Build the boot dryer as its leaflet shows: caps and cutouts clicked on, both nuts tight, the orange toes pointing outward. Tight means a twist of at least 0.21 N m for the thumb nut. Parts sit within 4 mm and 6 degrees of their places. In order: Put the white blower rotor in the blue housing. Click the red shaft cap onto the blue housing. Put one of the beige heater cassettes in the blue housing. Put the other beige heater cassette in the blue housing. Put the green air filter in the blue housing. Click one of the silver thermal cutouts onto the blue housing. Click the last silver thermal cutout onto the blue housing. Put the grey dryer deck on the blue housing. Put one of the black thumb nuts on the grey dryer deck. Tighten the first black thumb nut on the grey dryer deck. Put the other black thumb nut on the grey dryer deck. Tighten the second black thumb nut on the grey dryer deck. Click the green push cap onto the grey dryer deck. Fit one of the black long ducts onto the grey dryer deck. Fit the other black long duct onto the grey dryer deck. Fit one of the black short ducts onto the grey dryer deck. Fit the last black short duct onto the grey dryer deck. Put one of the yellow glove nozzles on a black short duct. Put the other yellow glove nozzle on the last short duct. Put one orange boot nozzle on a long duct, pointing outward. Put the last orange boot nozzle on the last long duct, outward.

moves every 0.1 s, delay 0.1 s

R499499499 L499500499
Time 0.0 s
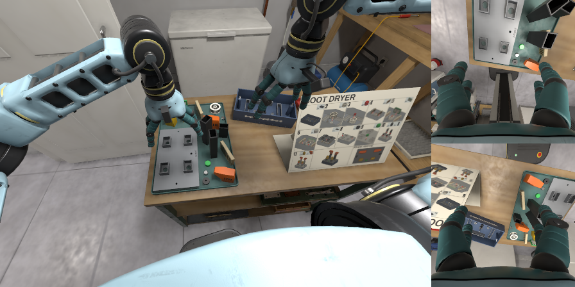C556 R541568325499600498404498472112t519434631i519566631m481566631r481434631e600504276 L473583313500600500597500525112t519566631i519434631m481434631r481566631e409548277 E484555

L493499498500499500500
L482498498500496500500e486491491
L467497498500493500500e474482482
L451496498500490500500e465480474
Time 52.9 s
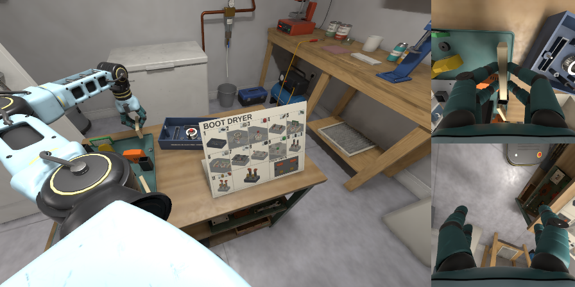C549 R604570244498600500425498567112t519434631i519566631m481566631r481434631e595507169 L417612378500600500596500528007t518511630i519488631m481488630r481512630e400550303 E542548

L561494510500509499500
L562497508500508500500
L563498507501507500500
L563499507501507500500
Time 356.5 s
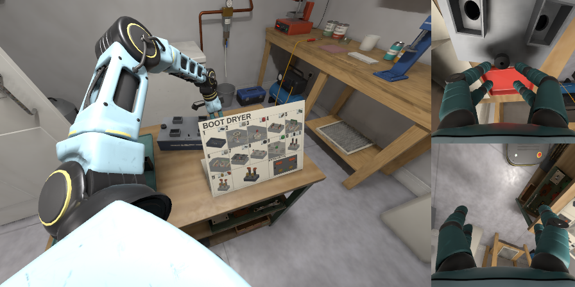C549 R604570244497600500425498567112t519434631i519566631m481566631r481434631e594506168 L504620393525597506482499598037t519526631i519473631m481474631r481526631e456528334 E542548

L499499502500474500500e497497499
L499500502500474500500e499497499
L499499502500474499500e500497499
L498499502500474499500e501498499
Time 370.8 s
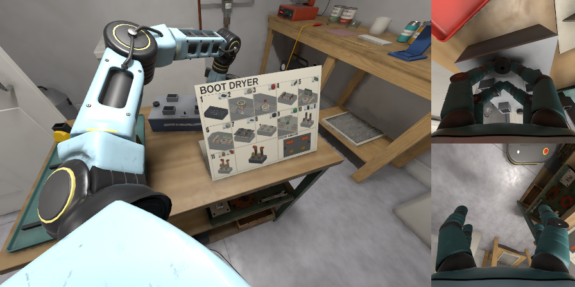C549 R604570244497600500425498567112t519434631i519566631m481566631r481434631e594506169 L496592393475597506469498405020t519517630i519480630m481496628r481506628e457530335 E542548

R499500499 L502498503501526499500
L502498502501519499500
L501498502
hold
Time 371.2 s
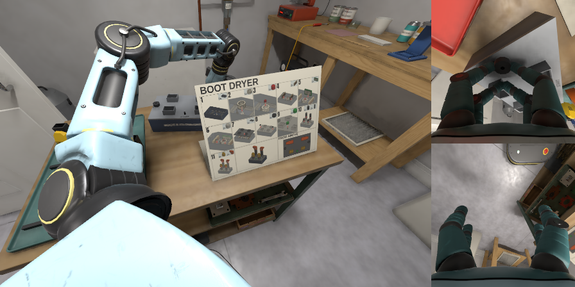C549 R604570244497600500425498567112t519434631i519566631m481566631r481434631e594506169 L496592394477596513445498417020t519517630i519481630m481496628r481506628e453530334 E542548

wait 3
Lt500489496i500516494m500511494r500488494
Lt499500500i500499500m500501500r500501500
Lt500502500i500498500m500498500r500502500
Lt500503500i500496500m500496500r500504500
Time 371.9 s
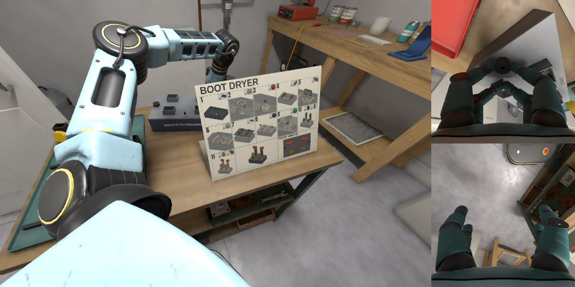C549 R604570244497600500425498567112t519434631i519566631m481566631r481434631e594506169 L496592394478597514442499419022t519519631i519480630m481495628r481506628e453529334 E542548

Lt500508500i500491500m500485501r500513501
L500498499t500508500i500493500m500484502r500515502
L500498499500500500500i500498500m500485502r500514502
Lt500501500m500490501
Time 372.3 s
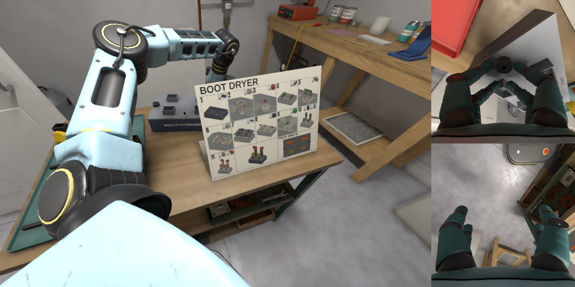C549 R604570244497600500425498567112t519434631i519566631m481566631r481434631e594506168 L496592394478597514442499419036t519526631i519473631m481484629r481517629e453529334 E542548

Lt500498500m500494501r500505501
hold
hold
hold
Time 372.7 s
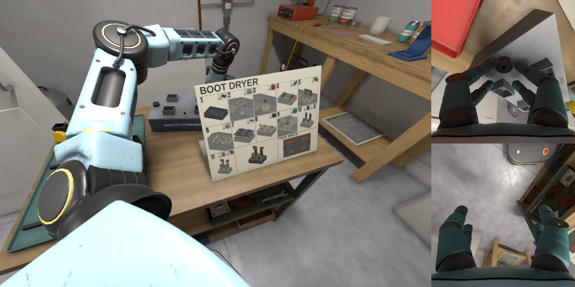C549 R604570244497600500425498567112t519434631i519566631m481566631r481434631e594506168 L496591394478597514442499419036t519526631i519474631m481474631r481526631e453529334 E542548

Lr500501500
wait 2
L499498499
L498496499
L498493499
L499491499500499500500
L499491498500492500500
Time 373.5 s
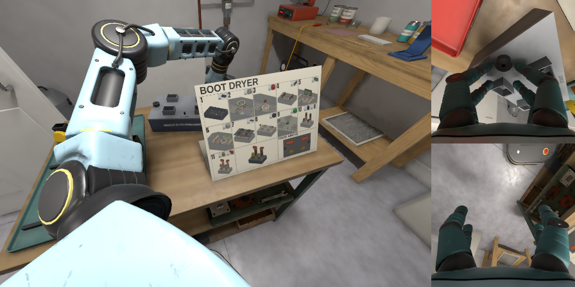C549 R604570244497600500425498567112t519434631i519566631m481566631r481434631e594506168 L496590394478597514442499419036t519526631i519474631m481474631r481526631e453529334 E542548

L500493497500484500500
L499496496500477500500
L499498496500474500500
L499499495500473500500
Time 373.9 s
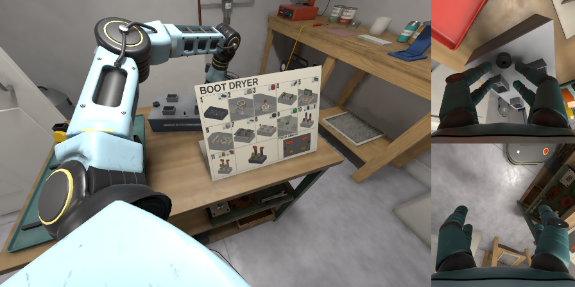C549 R604570244497600500425498567112t519434631i519566631m481566631r481434631e594506168 L496588394476597510456499410036t519526631i519474631m481474631r481526631e454528334 E542548

L499499495500473500500
L499500495500473500500
L499500495500473501500
L499500496500473501500
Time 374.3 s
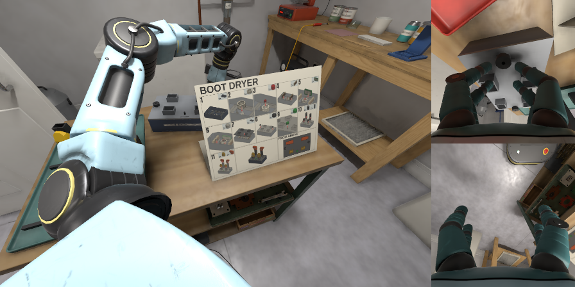C549 R604570244497600500425498567112t519434631i519566631m481566631r481434631e594506168 L496588392474597503484499401036t519526631i519474631m481474631r481526631e458528334 E542548

L500499496500473500500
L500499496501474500500
L500499496501474500500
L500499496500474500500e508507502
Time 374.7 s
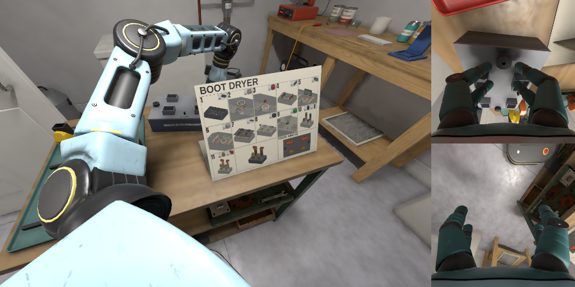C549 R604570244497600500425498567112t519434631i519566631m481566631r481434631e594506168 L496588391474596495513499401036t519526631i519474631m481474631r481526631e461529334 E542548

L500499496500473500500e508508502
L501499496500473500500
L501499496500473500500
L502499496500473500500
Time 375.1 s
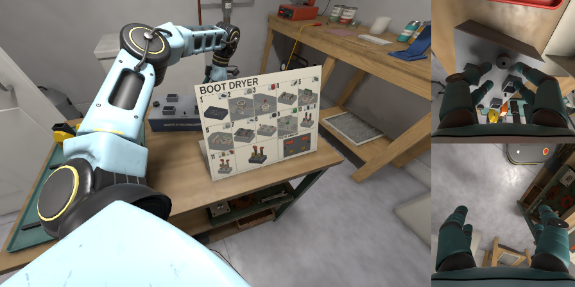C549 R604570244497600500425498567112t519434631i519566631m481566631r481434631e594506168 L496588390477596488541499409036t519526631i519474631m481474631r481526631e463531335 E542548

L501499496500473500500
L502500496500473500500
L502500496500473500500
L502500496500473500500
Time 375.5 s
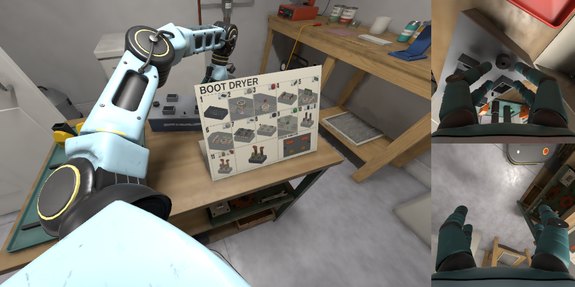C549 R604570244497600500425498567112t519434631i519566631m481566631r481434631e594506168 L497588389481596482566499425036t519526631i519474631m481474631r481526631e465532335 E542548

L502499497500473500500
L502499497500474500500
L502499498500474500500
L502499497500474500500
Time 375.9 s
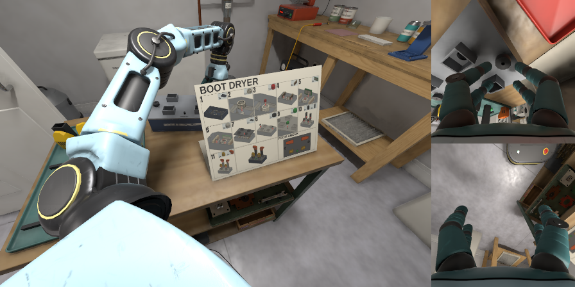C549 R604570244497600500425498567112t519434631i519566631m481566631r481434631e594506168 L498588388487596477585499447036t519526631i519474631m481474631r481526631e465533335 E542548

L502499498500473500500
L502499498500473500500
L502499498500473500500
L502499498500473500500
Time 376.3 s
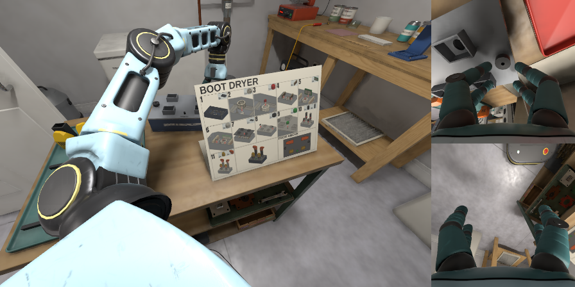C549 R604570244497600500425498567112t519434631i519566631m481566631r481434631e594506168 L499588387494596474596499473036t519526631i519474631m481474631r481526631e465533335 E542548

L503500499500473500500
L503500499500473500500
L503500499500473500500
L502499499500473500500e489500500
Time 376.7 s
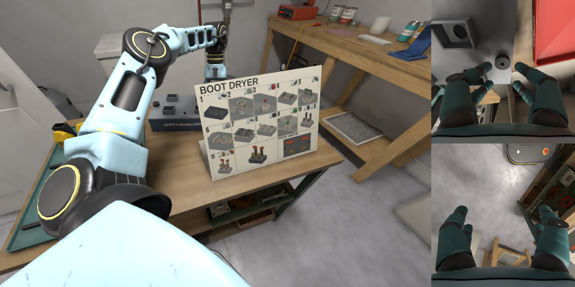C549 R604570244497600500425498567112t519434631i519566631m481566631r481434631e594506168 L501588387502596473600499503036t519526631i519474631m481474631r481526631e463533335 E542548

L503499499501473500500e488500500
L502499499500473500500
L502499500500473500500
L502498500500473500500
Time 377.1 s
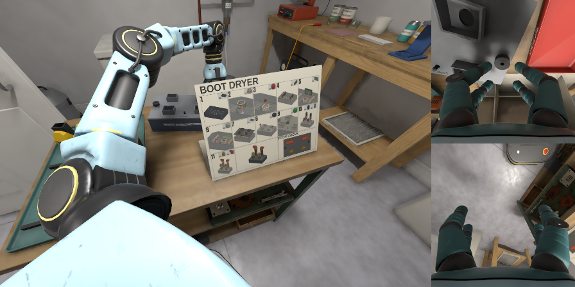C549 R604570244497600500425498567112t519434631i519566631m481566631r481434631e594506168 L502588388509596475595499531036t519526631i519474631m481474631r481526631e459532335 E542548

L503499501500473500500
L502499501500474500500
L502499501500474500500
L501500501500473500500
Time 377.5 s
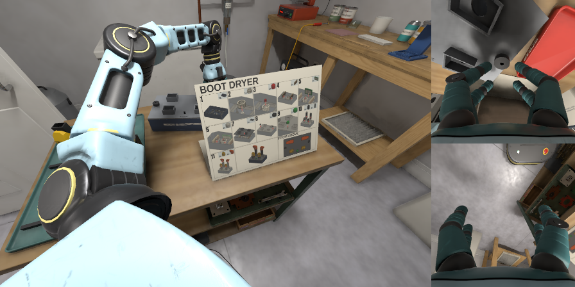C549 R604570244497600500425498567112t519434631i519566631m481566631r481434631e594506168 L503588388515596479582499557036t519526631i519474631m481474631r481526631e455531335 E542548

L502500501500473500500
L501500501500473499500
L501499501501473499500
L501499501500473500500
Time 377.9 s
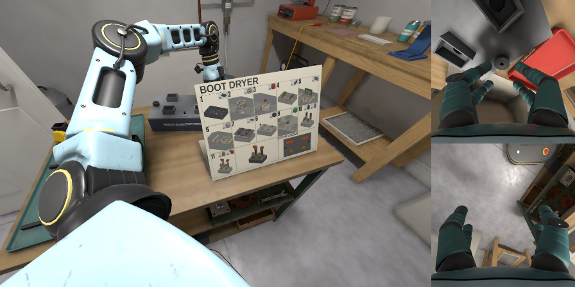C549 R604570244497600500425498567112t519434631i519566631m481566631r481434631e594506168 L504588389521596484562499579036t519526631i519474631m481474631r481526631e452529334 E542548

L501499501500473500500
L501498502500474500500e491498498
L501499502500474500500
L501498502500473500500
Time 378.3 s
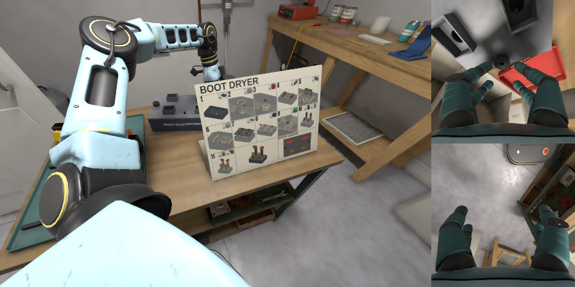C549 R604570244497600500425498567112t519434631i519566631m481566631r481434631e594506168 L504588391525597491536499593036t519526631i519474631m481474631r481526631e448528333 E542548

L501499502500473500500
L500499502500473500500
L500499502500473500500
L500499502500473500500
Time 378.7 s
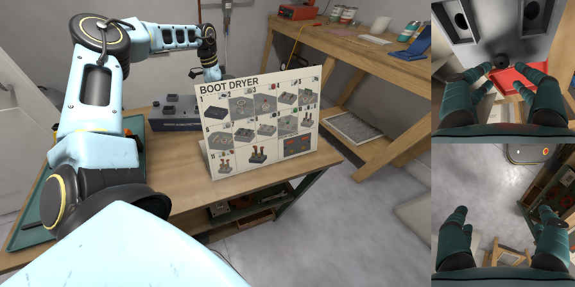C549 R604570244497600500425498567112t519434631i519566631m481566631r481434631e594506168 L505588392526597498512499599036t519526631i519474631m481474631r481526631e445526332 E542548

L500499502500473500500
L499499502500473500500
L499499502501474500500
L498500502501474500500
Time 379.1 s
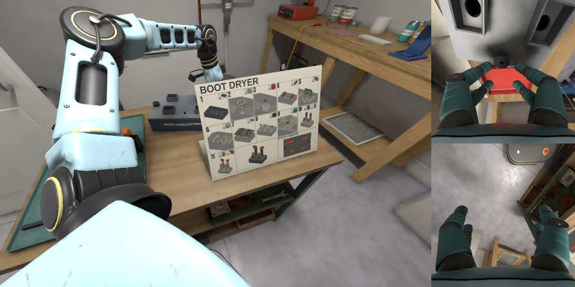C549 R604570244497600500425498567112t519434631i519566631m481566631r481434631e594506168 L505588393525597506478499598036t519526631i519474631m481474631r481526631e444524330 E542548

L498499502500474500500
L498499501500473500500e501493497
L498499501500473500500
L497500501500473500500
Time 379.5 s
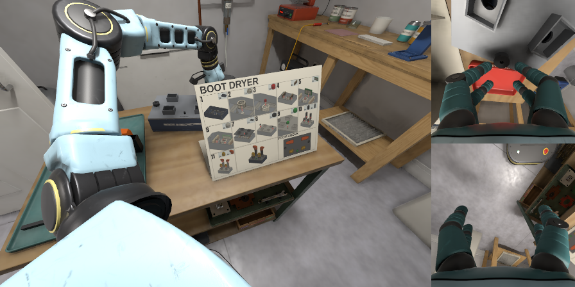C549 R604570244497600500425498567112t519434631i519566631m481566631r481434631e594506168 L504588395522597513452499588036t519526631i519474631m481474631r481526631e444521329 E542548

L497499501500473500500
L497499501500473500500
L497500501500473500500
L497501501500473500500
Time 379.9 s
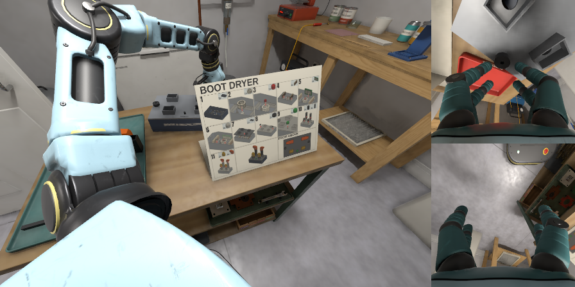C549 R604570244497600500425498567112t519434631i519566631m481566631r481434631e594506168 L503588395518597519428499570036t519526631i519474631m481474631r481526631e444519328 E542548

L497503501500473500500
L497504500500473500500e508497500
L497505501500473500500e506501502
L497505500500473500500e504505504
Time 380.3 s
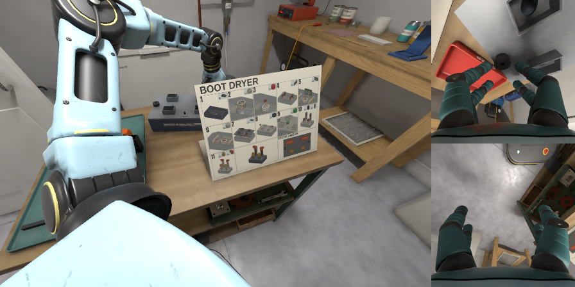C549 R604570244497600500425498567112t519434631i519566631m481566631r481434631e594506169 L502589396511597523411499546036t519526631i519474631m481474631r481526631e447516327 E542548

L496505500500474500500e505503503
L496504499500474500500e506502502
L496502499501475500500e505503503
L497501499501481500500e504504503
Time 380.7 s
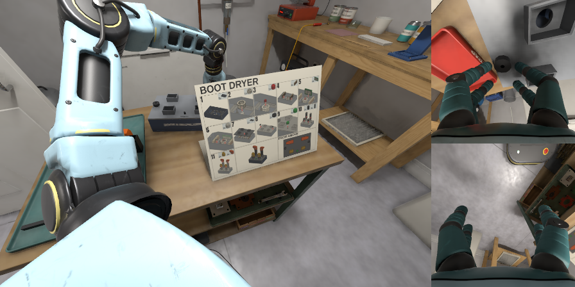C549 R604570244497600500425498567112t519434631i519566631m481566631r481434631e594506168 L501591396504597525402499519036t519526631i519474631m481474631r481526631e449517327 E542548

hold
hold
hold
hold
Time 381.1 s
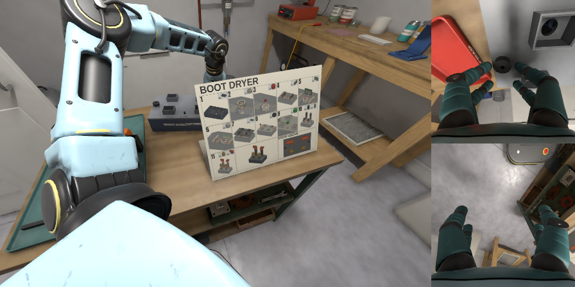C549 R604570244497600500425498567112t519434631i519566631m481566631r481434631e594506168 L500591397501596526400499506036t519526631i519474631m481474631r481526631e449517328 E542548

L500499499500500500500
hold
Lt500494499i500508498m500508498r500491498
L500500498t500497500i500503500m500503500r500497500
Lt500492498i500511497m500512497r500488497
Lt500497501i500502501m500502501r500498501
Lt500497501i500499501m500503501r500497501
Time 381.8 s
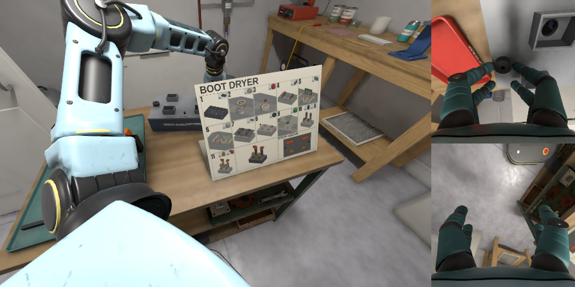C549 R604570244497600500425498567112t519434631i519566631m481566631r481434631e594506168 L500591396501596526400499505027t519522630i519479630m481479630r481521630e449517328 E542548

L499499499t500502501i500497502m500501502r500498502
Li500497501m500503501r500497501
Lm500504500r500495500
Lm500505500r500494500
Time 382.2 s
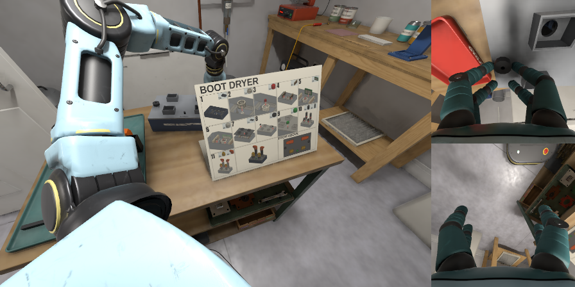C549 R604570244497600500425498567112t519434631i519566631m481566631r481434631e594506168 L500591396501596526400499506028t519521631i519477631m481483631r481517631e449517328 E542548

Lt500501500m500505500r500494500
Lt500499500i500502500m500501500r500498500
Lt500490497i500515496m500512495r500488495
Lt500495500i500506500m500502500r500499500
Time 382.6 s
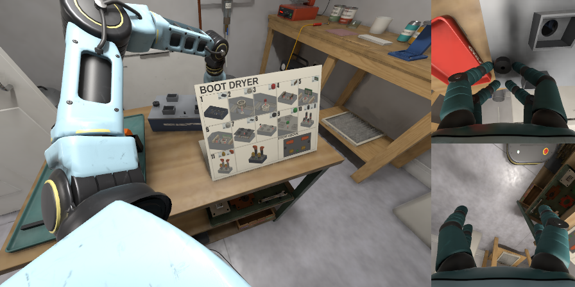C549 R604570244497600500425498567112t519434631i519566631m481566631r481434631e594506168 L500591396501596526400499506030t519522631i519477631m481488631r481511631e449517328 E542548

Lt500498500i500501500
L500499499500501500500t500494498i500512496m500507497r500492497
L500499499500508500500t500485494i500524490m500519490r500480489
L501499499500516500500t500480491i500532484m500527483r500472482
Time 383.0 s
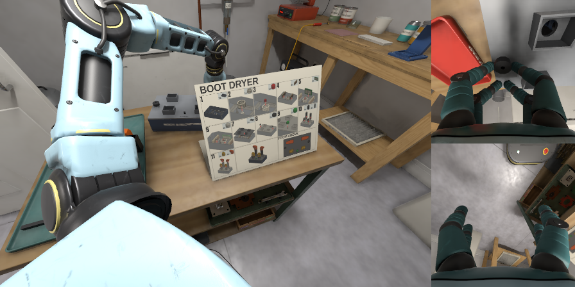C549 R604570244497600500425498567112t519434631i519566631m481566631r481434631e594506168 L500591396501596526400499506024t519519631i519480631m481491630r481508630e449517328 E542548

L502499499500523500500m500524484r500476483
L503498499500526500500t500480491i500532483m500525484r500475483
L503498498500527500500i500532484r500475484
L503498498500527500500t500481492
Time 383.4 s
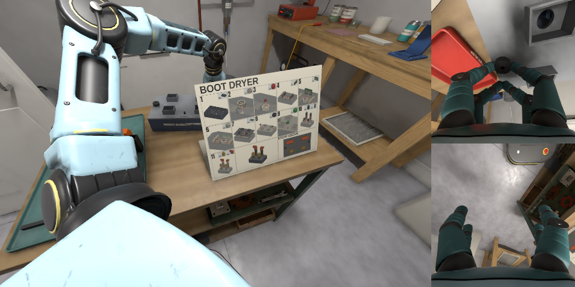C549 R604570244497600500425498567112t519434631i519566631m481566631r481434631e594506168 L501591396506597525403499525021t519518630i519481631m481494629r481504629e447519328 E542548

L502499498500527500500
L502499497500527500500
L502499497500527500500
L502499497500527500500
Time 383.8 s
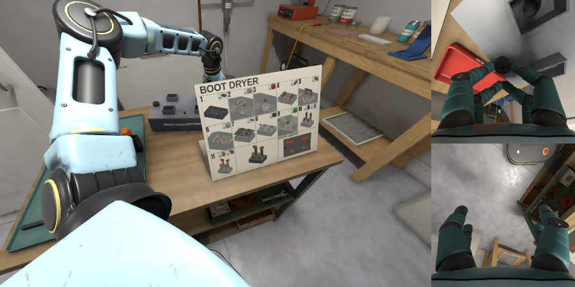C549 R604570244497600500425498567112t519434631i519566631m481566631r481434631e594506168 L502591396513597523415499552021t519518630i519481631m481494629r481504629e444521329 E542548

L502499497500527500500
L502499497501527500500
L501499496501527500500
L501499496500527500500
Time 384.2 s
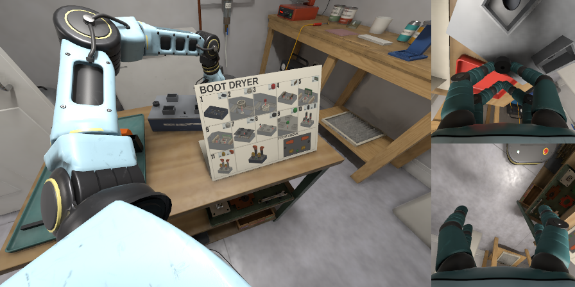C549 R604570244497600500425498567112t519434631i519566631m481566631r481434631e594506168 L504591395519597518434499575021t519518630i519481631m481494629r481504629e442524330 E542548

L501499496500527500500
L500499497500527500500
L500499496500527500500
L500499496500527500500
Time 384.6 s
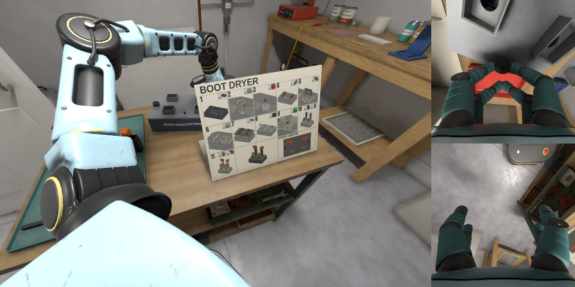C549 R604570244497600500425498567112t519434631i519566631m481566631r481434631e594506168 L504591394523597512458499591021t519518630i519481631m481494629r481504629e441526331 E542548

L500499496500527500500
L500499497500527500500
L499499497500527500500
L499499497501527500500
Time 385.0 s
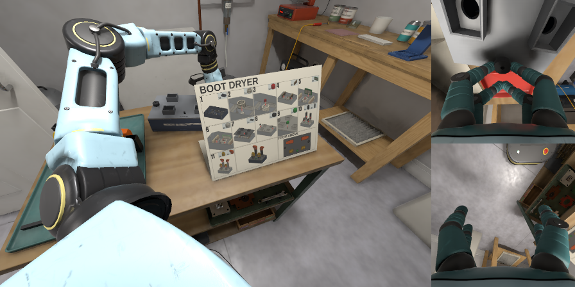C549 R604570244497600500425498567112t519434631i519566631m481566631r481434631e594506168 L505591393526597504486499599021t519517630i519481631m481494629r481504629e442528332 E542548

L499499496501527500500e506508505
L499499496501527500500
L498499496500527500500
L498499497500527500500i501533483
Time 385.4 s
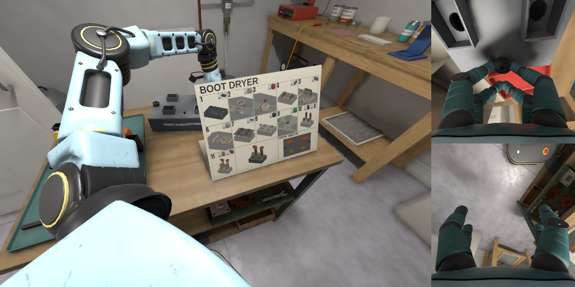C549 R604570244497600500425498567112t519434631i519566631m481566631r481434631e594506168 L505592391526597497515499599021t519517630i519480631m481494629r481504629e443530333 E542548

L498499497500527500500
L497499497500527500500e514500503
L497499497501527500500e515499503
L497499497501527500500
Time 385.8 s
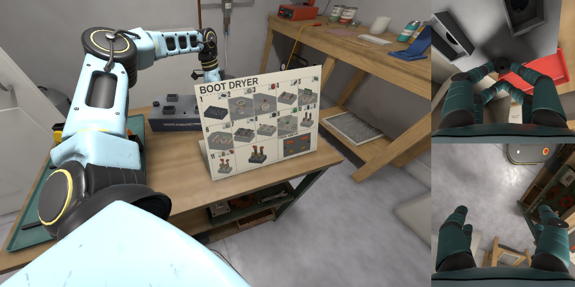C549 R604570244497600500425498567112t519434631i519566631m481566631r481434631e594506169 L505592390524596489543500590021t519517630i519480631m481494629r481504629e446532334 E542548

L497499497501527500500
L497498498500527500500
L497499498500527500500
L497499498500527500500
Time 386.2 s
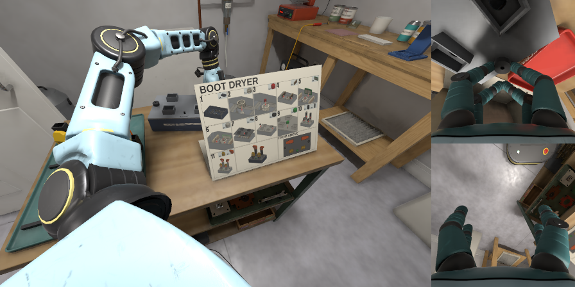C549 R604570244497600500425498567112t519434631i519566631m481566631r481434631e594506169 L504591389520596483567499574021t519517630i519480631m481494629r481504629e450532335 E542548

L497499498501527500500
L497499499501527500500
L497499499501528500500
L497499499501527500500
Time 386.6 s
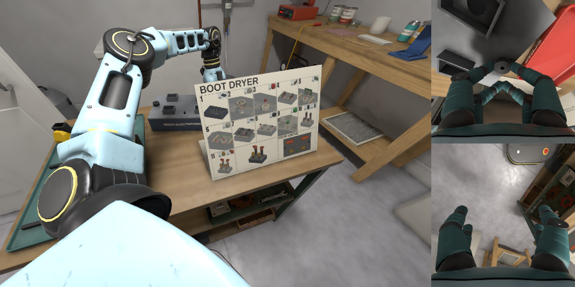C549 R604570244497600500425498567112t519434631i519566631m481566631r481434631e594506169 L503591388515596478586499552021t519517630i519480631m481494629r481504629e455533335 E542548

L497499500501527500500
L496499500501527500500
L496499500501527500500
L496498501501527500500
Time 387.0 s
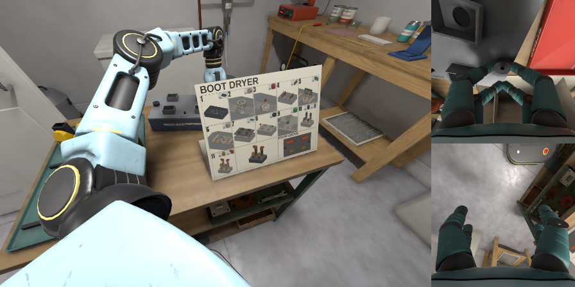C549 R604570244497600500425498567112t519434631i519566631m481566631r481434631e594506169 L502591387508596474597499525021t519517630i519480631m481494629r481504629e459534336 E542548

L496498501500527500500
L496498501500527500500
L496499501501528501500
L496499501501527500500t500482493i501533482
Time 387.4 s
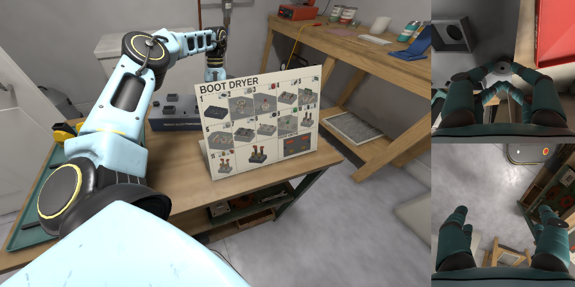C549 R604570244497600500425498567112t519434631i519566631m481566631r481434631e594506169 L500591387500596473600498496021t519517630i519481631m481494629r481504629e462534336 E542548

L496499501501527500500
L497499502501527500500
L497499502501527500500
L497499502501527500500
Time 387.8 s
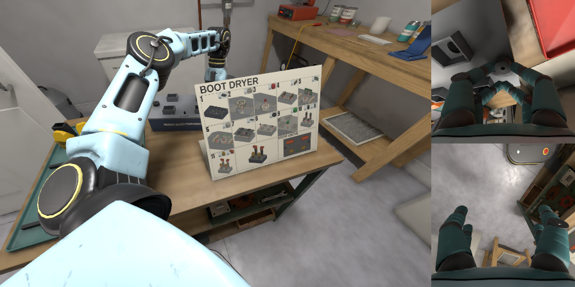C549 R604570244497600500425498567112t519434631i519566631m481566631r481434631e594506169 L499591387493596474594498467021t518518630i519481631m481494629r481504629e464534336 E542548

L497498502501527500500
L498498502501527500500
L498498502501527500500
L498498502501527500500
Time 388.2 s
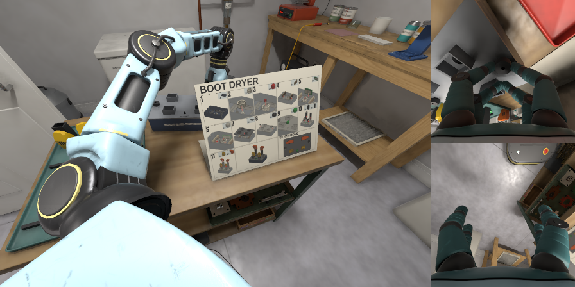C549 R604570244497600500425498567112t519434631i519566631m481566631r481434631e594506169 L498591388486596478581498441021t518518631i519481631m481494629r481504629e465534336 E542548

L498498502501527500500
L499498502501527500500
L499498502500527500500
L499498502500527500500
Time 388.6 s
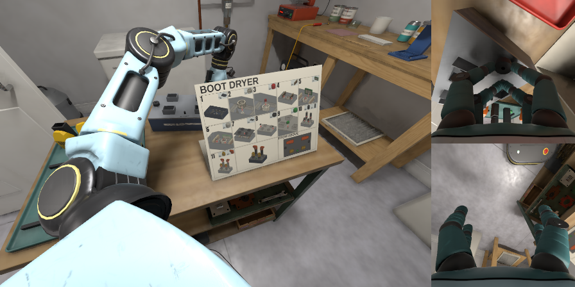C549 R604570244497600500425498567112t519434631i519566631m481566631r481434631e594506169 L497591389480596483560499420021t518518631i519481631m481494629r481504629e464532335 E542548

L499498502501527500500
L499498503501527500500
L499498503501527500500
L500499503501527500500
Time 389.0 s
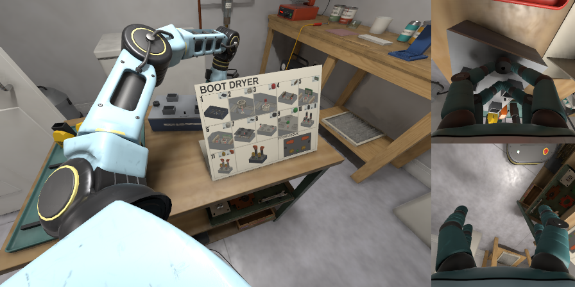C549 R604570244497600500425498567112t519434631i519566631m481566631r481434631e594506168 L496591390476596489535498406021t518518631i519481631m481494629r481504629e463531335 E542548

L500499503501527500500
L500499503501527500500e492499500
L500499503500527500500
L500498503500527500500
